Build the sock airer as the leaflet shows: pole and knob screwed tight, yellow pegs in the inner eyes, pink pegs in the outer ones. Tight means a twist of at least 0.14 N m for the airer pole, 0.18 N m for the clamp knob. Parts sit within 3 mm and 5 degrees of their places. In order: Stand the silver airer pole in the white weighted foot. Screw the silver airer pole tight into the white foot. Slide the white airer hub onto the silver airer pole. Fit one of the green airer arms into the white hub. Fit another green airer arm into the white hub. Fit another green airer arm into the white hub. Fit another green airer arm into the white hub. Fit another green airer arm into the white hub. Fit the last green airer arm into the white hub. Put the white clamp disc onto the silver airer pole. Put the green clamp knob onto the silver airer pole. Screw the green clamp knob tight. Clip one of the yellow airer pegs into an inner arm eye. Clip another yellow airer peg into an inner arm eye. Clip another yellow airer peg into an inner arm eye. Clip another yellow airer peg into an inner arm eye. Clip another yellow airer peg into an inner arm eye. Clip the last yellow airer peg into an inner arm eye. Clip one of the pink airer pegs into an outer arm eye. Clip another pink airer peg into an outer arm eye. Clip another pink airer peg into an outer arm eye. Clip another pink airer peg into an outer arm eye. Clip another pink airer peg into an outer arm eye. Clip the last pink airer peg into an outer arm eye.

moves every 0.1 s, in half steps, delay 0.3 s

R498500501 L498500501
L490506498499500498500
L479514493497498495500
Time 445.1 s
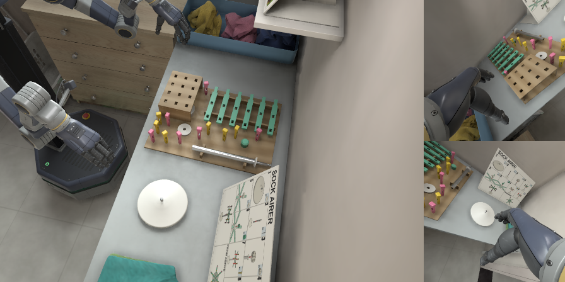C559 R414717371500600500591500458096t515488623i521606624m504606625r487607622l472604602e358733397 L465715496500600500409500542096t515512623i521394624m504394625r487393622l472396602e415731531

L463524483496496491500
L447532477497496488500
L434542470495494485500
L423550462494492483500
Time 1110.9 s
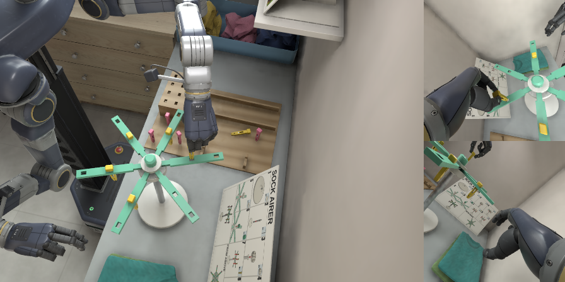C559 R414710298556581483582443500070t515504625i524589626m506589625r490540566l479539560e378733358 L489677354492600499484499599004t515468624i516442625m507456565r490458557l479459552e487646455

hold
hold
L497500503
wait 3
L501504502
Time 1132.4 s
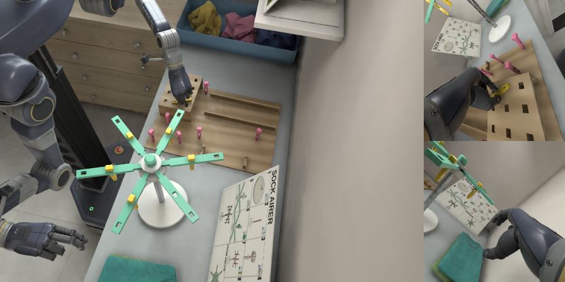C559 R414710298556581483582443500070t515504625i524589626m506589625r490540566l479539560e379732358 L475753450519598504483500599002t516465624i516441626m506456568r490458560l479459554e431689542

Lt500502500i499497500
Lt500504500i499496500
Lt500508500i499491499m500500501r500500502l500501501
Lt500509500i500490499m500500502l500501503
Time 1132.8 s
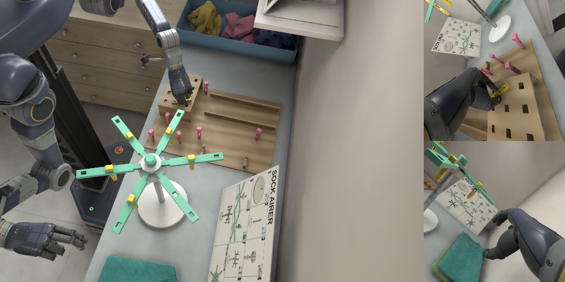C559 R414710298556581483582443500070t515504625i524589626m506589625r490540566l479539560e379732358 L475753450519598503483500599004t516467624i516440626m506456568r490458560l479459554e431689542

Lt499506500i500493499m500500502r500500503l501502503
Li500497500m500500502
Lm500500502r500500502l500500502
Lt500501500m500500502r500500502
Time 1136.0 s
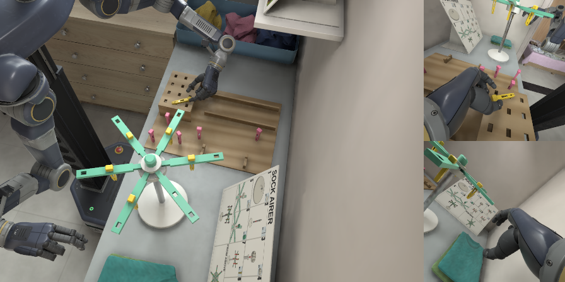C559 R414710298556581483582443500070t515504625i524589626m506589625r490540566l479539560e379732358 L485748452423561481476500597019t515477624i515429626m506456574r490460566l479461559e459694525

hold
hold
hold
L500506500
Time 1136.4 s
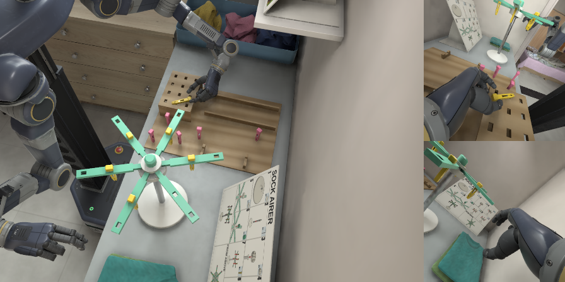C559 R414710298556581483582443500070t515504625i524589626m506589625r490540566l479539560e379732358 L485750452418554480476500597019t515477624i515429626m506456574r490460566l479461559e461696522

L498510501502502499500
L498512501
L498514501
L498514499
L498514499
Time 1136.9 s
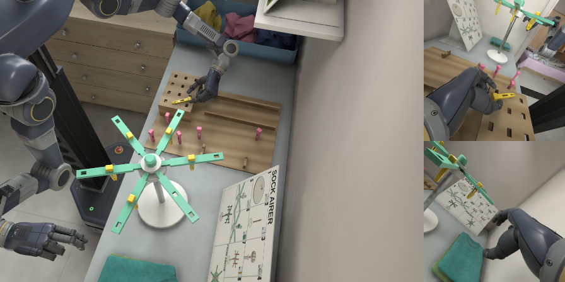C559 R414710298556581483582443500070t515504625i524589626m506589625r490540566l479539560e379732358 L485750452418554480476500597019t515477624i515429626m506456574r490460566l479461559e461696522

L498512499
L498510501
L500510500
L500508500
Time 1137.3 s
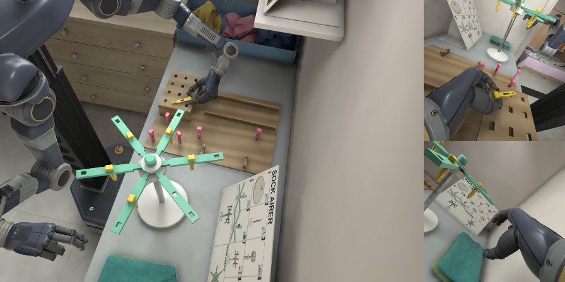C559 R414710298556581483582443500070t515504625i524589626m506589625r490540566l479539560e379732358 L485753452418554480476499597019t515477624i515429626m506456574r490460566l479461559e461697521

hold
hold
L498502501t499500500
Li499500500
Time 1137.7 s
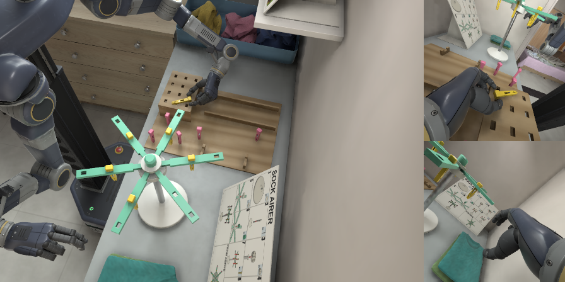C559 R414710298556581483582443500070t515504625i524589626m506589625r490540566l479539560e379732358 L485754452418554481476499597019t516477624i515430626m506456574r490460566l479461559e461698520

hold
R498502501
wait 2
Lt500495500i500506500
hold
Lt500495500i500506500
Lt500496500i501506500
Lt500496500i501506500
Lt500496500i501507500
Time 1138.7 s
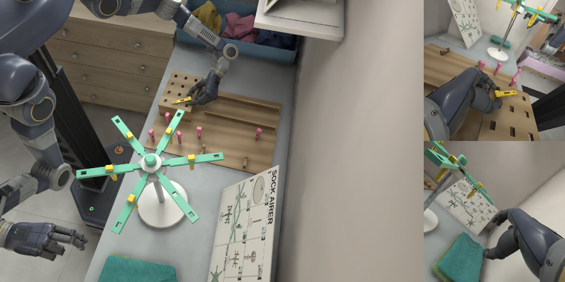C559 R414710298556581483582443500070t515504625i524589626m506589625r490540566l479539560e379732358 L485754452418554481476499597014t515473624i515433626m506456574r490460566l479461559e461698520

Lt500499500i500503499
Lt500495498i501507497m500500499r500500499l500500499
Lt500492498i501508497m500500497r500500497l501500497
Lt500495499i500504499
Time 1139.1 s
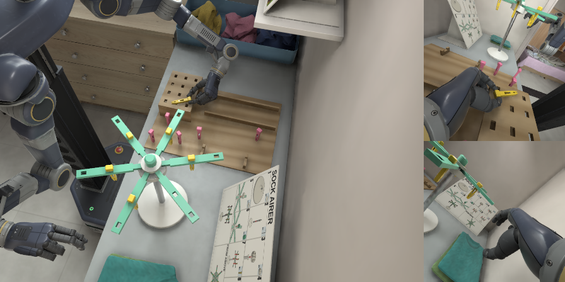C559 R414710298556581483582443500070t515504625i524589626m506589625r490540566l479539560e379732358 L485754452418554481476499597008t516470625i516438626m506456574r490460566l479461559e461698520

Lt500495499m500500497r500500497l501500497
Lm500500497r500500497l500499498
Lm500500497r500499498
hold
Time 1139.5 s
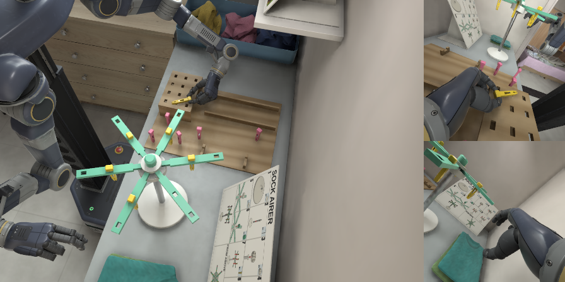C559 R414710298556581483582443500070t515504625i524589626m506589625r490540566l479539560e379732358 L485754452418554481476499597008t516470624i516439625m506456572r490460563l479461557e461698520

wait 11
L500498500
L500494500
L498488501
L498484501
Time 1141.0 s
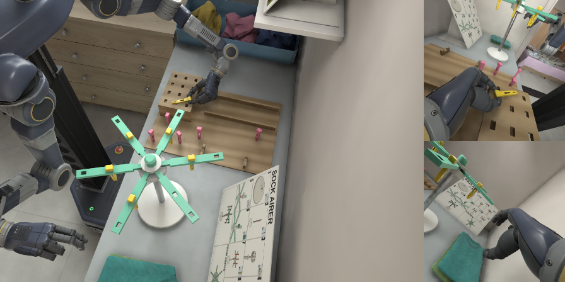C559 R414710298556581483582443500070t515504625i524589626m506589625r490540566l479539560e379732358 L485754452418554481476499597008t516470624i515439626m506456568r490459561l479460555e461698520

L500484500
L500486500
hold
L498500501
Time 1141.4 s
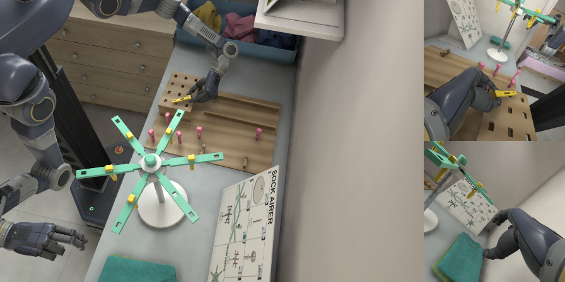C559 R414710298556581483582443500070t515504625i524589626m506589625r490540566l479539560e379732358 L485751452418554481476499597008t515470624i515439626m506456568r490459561l479460555e461697522

hold
hold
L498498501501498496500
L496490501503498489500
R498502501 L496482501508496483500
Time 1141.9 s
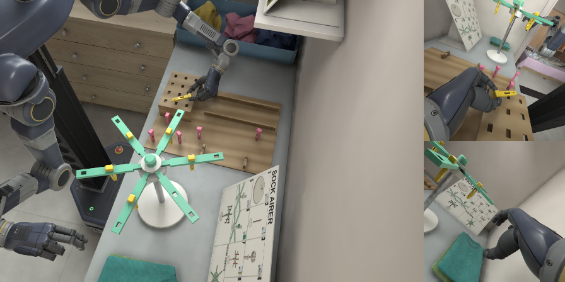C559 R414710298556581483582443500070t515504625i524589626m506589625r490540566l479539560e379732358 L485749451418554481476499597008t515470624i515439626m506456568r490459561l479460555e460696522

L498476499510494478500
L497468497513492473500e480462539
L494464493514492471500
L494462487514492471500
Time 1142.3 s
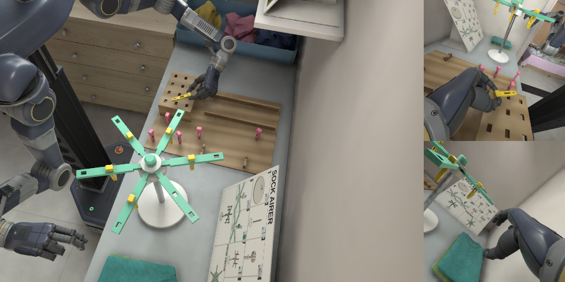C559 R414710298556581483582443500070t515504625i524589626m506589625r490540566l479539560e379732358 L485747452423561481475498597008t515470624i515439626m506456568r490459561l479460555e458694526

L495462483514492471500
L495462476514492469500e498448521
L496462472514492469500
L495462470514492471500
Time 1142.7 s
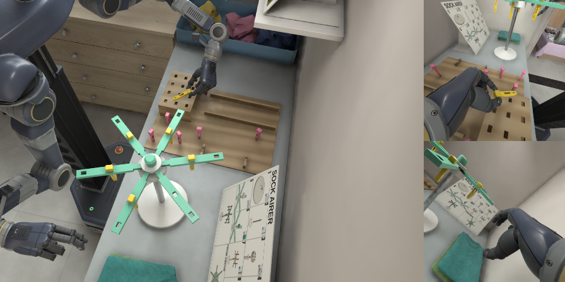C559 R414710298556581483582443500070t515504625i524589626m506589625r490540566l479539560e378732358 L485739450439577484468494595008t515470624i515439626m506456568r490459561l479460555e454685534

L497462468514492471500
L497462468514492469500
L496462466514492469500
L496456464512492469500e533418478
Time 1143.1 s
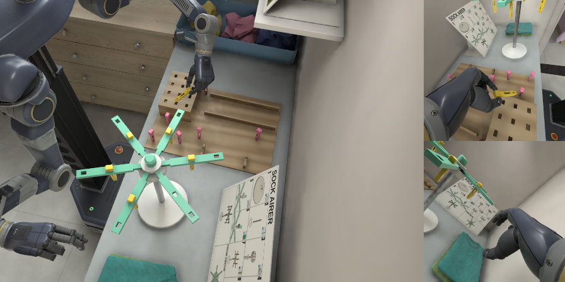C559 R414709298556581483582443500070t515504625i524589626m506589625r490540566l479539560e378732358 L485731444459591491461491592008t515470624i515439626m506456568r490459561l479460555e455673537

L495448462512492469500
L495440462514492471500
L495432460514492471500e542458452
L493422456514492469500t499494498i501506498m500500499r500500499l500499499e550490444
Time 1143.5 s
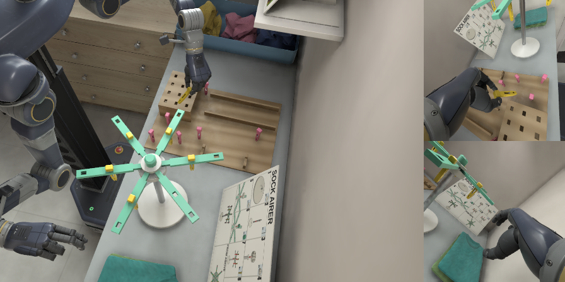C559 R414709298556581483582443500070t515504625i524589626m506589625r490540566l479539560e379732358 L485721437482598499454492588008t515470624i515439626m506456568r490459561l479460555e461657534

L493418454514490471500t499493498i501507498m500500498r500499498e560496428
L494418452515490473500t500492498i501508498m500500497l500499498e564482411
L495420447513492473500t501491498m500500497r500499497e554462399
L493420440512494476500t501490497i501509497m500500497l500499498e545458391
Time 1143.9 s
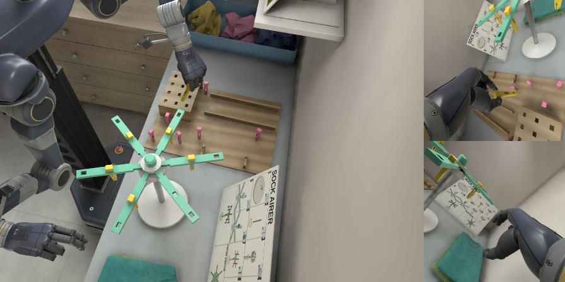C559 R414710298556581483582443500070t515504625i524589626m506589625r490540566l479539560e379732358 L485706428505599510447494585008t515470624i515439626m506456568r490459561l479460555e471647524

L492422436509496481500t502489497i502510497m500499498r500499498e534462388
L492430429508496485500r500499498
L495438424507496488500t501492498i501509497l500500499e515472387
L492448417505498490500t500495499i500505499
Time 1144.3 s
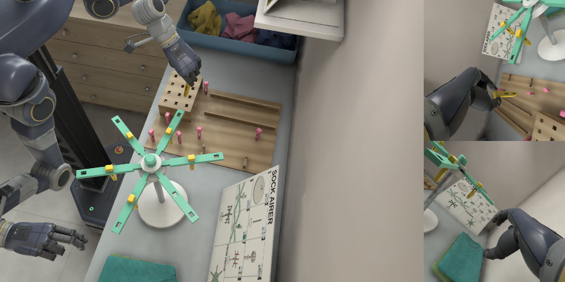C559 R414710298556581483582443500070t515504625i524589626m506589625r490540566l479539560e379732358 L485687417524595520441498581007t514470624i515439626m506456565r490458558l479459552e483640503

L489458412504500493500m500501501r500501501l500501501
L492472407502500493500t501496499i501504499m500501502r500501502
L492484402501498496500t501495499i501505498m500501503r500501503l501501502
L493492398t501494499i501507498m500500502
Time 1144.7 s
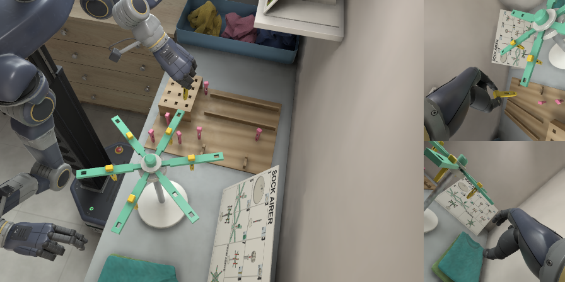C559 R414710298556581483582443500070t515504625i524589626m506589625r490540566l479539560e379732358 L484672400532591525439499579008t515470624i515439626m506455563r490457556l478458551e486634478

L493496398501500496500t501493498m500499500r499500500e470494405
L492498400t501492498i501508498m500499498r500499498l500499499
L492498400t501491497i501509497r500499498e464524406
L492502400499500498500t501490497i502511496m500500498r500499498l500499498
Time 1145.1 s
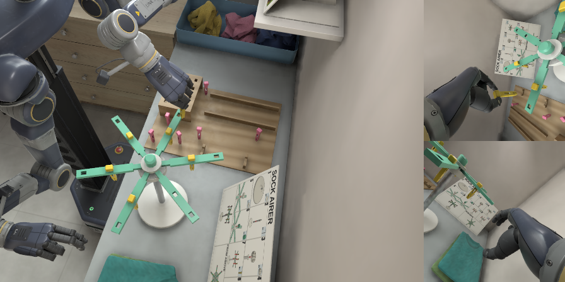C559 R414710298556581483582443500070t515504625i524589626m506589625r490540566l479539560e379732358 L482667378534590528438499578008t515470624i516439626m507456566r490458559l479459553e482630455

L494506400499500496500e450538408
L494514402e445548412
L494526408i501509497
L495534420e438544431
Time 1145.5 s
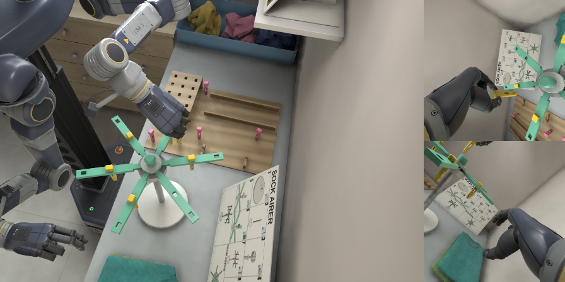C559 R414710298556581483582443500070t515504625i524589626m506589625r490540566l479539560e379732358 L481666356535589529437499578007t515470624i516439625m507455564r490457557l479458552e473633434

L496538435
L497538453499502498500
L499528469
L500516485
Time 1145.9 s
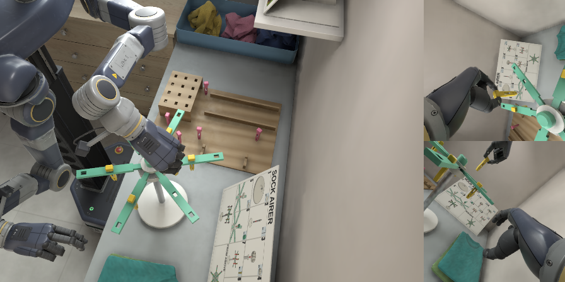C559 R414710298556581483582443500070t515504625i524589626m506589625r490540566l479539560e379732358 L479670335536589529437500578007t515469624i516439625m507455563r490457556l478458551e459642416

Lt501493498i501506498
Lt501496499i501504499m500500501r500500501l500501501
Lm500501502r500501502l500501502
Lm500501503
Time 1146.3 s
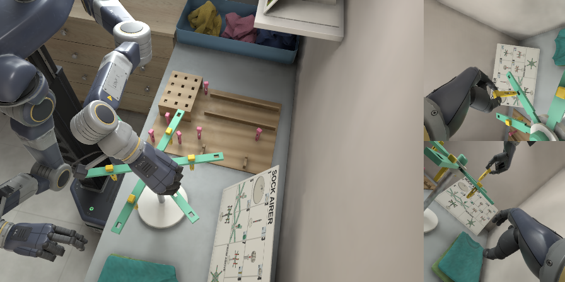C559 R414710298556581483582443500070t515504625i524589626m506589625r490540566l479539560e379732358 L479676327537588529438500578007t515469624i516439625m507455563r490457556l478458551e451646410

Lt500496499r500501502l501501502
hold
L499500504
hold
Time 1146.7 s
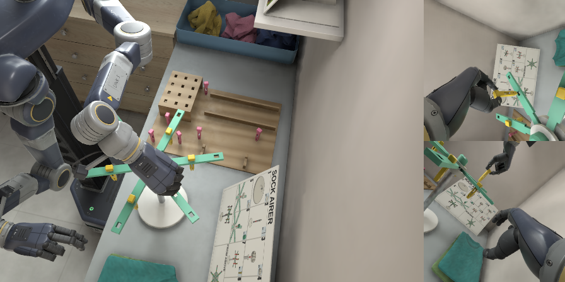C559 R414710298556581483582443500070t515504625i524589626m506589625r490540566l479539560e379732358 L479676327537589528438501578007t516470624i516439625m507456566r490458558l478459553e452646410

hold
hold
L497502503499500498500
L494506502498500494500
L494510502
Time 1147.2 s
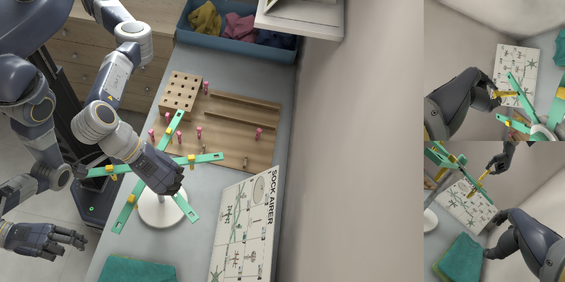C559 R414710298556581483582443500070t515504625i524589626m506589625r490540566l479539560e379732358 L479676327537589528438501578007t515470624i516439625m507456566r490458559l479460554e452646410

L497508503499500496500
hold
L499502502
L499502502
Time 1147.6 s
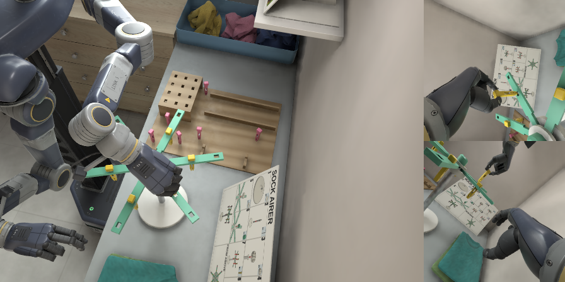C559 R414710298556581483582443500070t515504625i524589626m506589625r490540566l479539560e379732358 L478677327539588528438503578007t515470624i516439625m507456566r490458559l479460554e452647410

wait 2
L499506504
L502508506
L502508506
L499508504
